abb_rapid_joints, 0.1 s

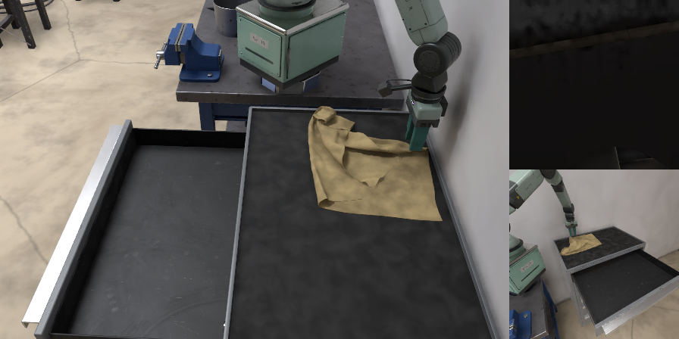R joints 22 51 18 97 -23 34 -38, 510 -107 161, 2 2 -100, 73 -68 0, 30. Camera 885 -938 850, -55 48 -68, 67 75 0
MoveAbsJ [21.9,51.4,18.2,97.0,-23.3,34.3,-37.8], vmax, fine, tool0;
g_MoveTo 30.0;

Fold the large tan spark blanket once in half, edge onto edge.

MoveAbsJ [27.3,51.3,19.0,95.8,-24.0,36.2,-41.4], vmax, fine, tool0;
